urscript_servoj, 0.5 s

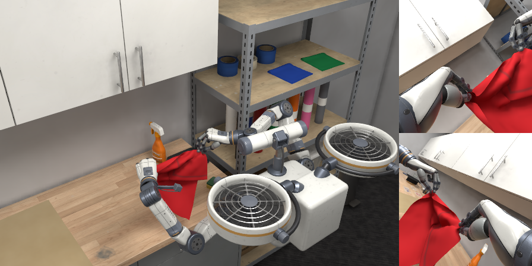R joints 136 9 -78 115 56 -59 90, 293 214 1260, 45 54 -71, 45 54 71, 0, tips 14 36 125, 23 46 124, 5 47 124, -10 43 56, -22 42 51. L joints 138 106 -71 85 125 -85 -28, 292 452 1260, 67 -32 -67, -60 29 -75, 0, tips 15 -38 125, 24 -49 125, 7 -49 124, -10 -43 56, -22 -42 51. Torso joints 529. Camera -921 1076 2326, 68 -48 -55, -58 -81 0
servoj([2.3782, 0.1571, -1.3555, 2.0072, 0.9839, -1.0333, 1.5633]) # right
rq_move(255) # right
set_thumb([0.014, 0.036, 0.125]) # right
set_index([0.023, 0.046, 0.124]) # right
set_middle([0.005, 0.047, 0.124]) # right
set_ring([-0.010, 0.043, 0.056]) # right
set_little([-0.022, 0.042, 0.051]) # right
servoj([2.4147, 1.8501, -1.2460, 1.4809, 2.1820, -1.4775, -0.4822]) # left
rq_move(255) # left
set_thumb([0.015, -0.038, 0.125]) # left
set_index([0.024, -0.049, 0.125]) # left
set_middle([0.007, -0.049, 0.124]) # left
set_ring([-0.010, -0.043, 0.056]) # left
set_little([-0.022, -0.042, 0.051]) # left
set_torso([0.529])

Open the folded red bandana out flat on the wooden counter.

set_thumb([0.017, 0.060, 0.116]) # right
set_index([0.020, 0.039, 0.121]) # right
set_middle([0.005, 0.042, 0.120]) # right
set_ring([-0.011, 0.042, 0.056]) # right
set_thumb([0.017, -0.059, 0.116]) # left
set_index([0.021, -0.040, 0.121]) # left
set_middle([0.005, -0.041, 0.120]) # left
set_ring([-0.011, -0.044, 0.055]) # left
